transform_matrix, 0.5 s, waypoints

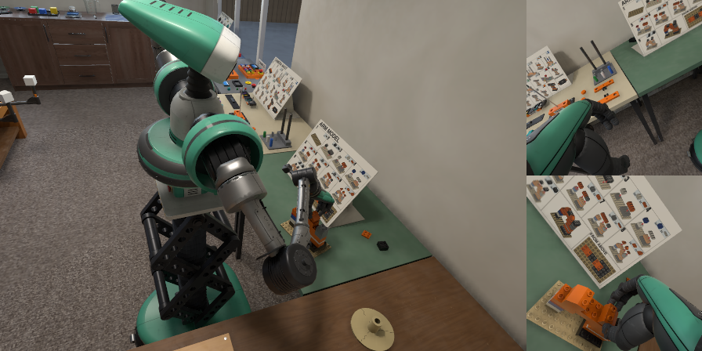R 381 -190 135, -2 -12 -99, 98 19 -5, 26, tips 15 26 124, 23 67 125, 6 67 125, -11 43 56, -22 42 51. L 114 503 143, 3 -17 -98, -100 2 -3, 50, tips 15 -14 124, 24 -79 125, 7 -79 125, -10 -40 66, -21 -39 59. Base. Camera -194 -785 884, 40 69 -60, 90 -42 11
right matrix: -0.191 0.981 -0.024 0.381 0.975 0.187 -0.121 -0.190 -0.114 -0.046 -0.992 0.135; gripper: 0.026; thumb: 0.015 0.026 0.124; index: 0.023 0.067 0.125; middle: 0.006 0.067 0.125; ring: -0.011 0.043 0.056; little: -0.022 0.042 0.051
left matrix: -0.021 -0.999 0.029 0.114 -0.985 0.015 -0.171 0.503 0.171 -0.032 -0.985 0.143; gripper: 0.050; thumb: 0.015 -0.014 0.124; index: 0.024 -0.079 0.125; middle: 0.007 -0.079 0.125; ring: -0.010 -0.040 0.066; little: -0.021 -0.039 0.059
base: 0.000 0.000 0.000

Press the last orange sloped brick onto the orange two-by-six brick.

right matrix: -0.191 0.981 -0.023 0.381 0.975 0.187 -0.120 -0.190 -0.114 -0.045 -0.993 0.131; gripper: 0.011; thumb: 0.018 0.056 0.113; index: 0.022 0.051 0.120; middle: 0.005 0.053 0.120; ring: -0.011 0.044 0.055; little: -0.021 0.042 0.051
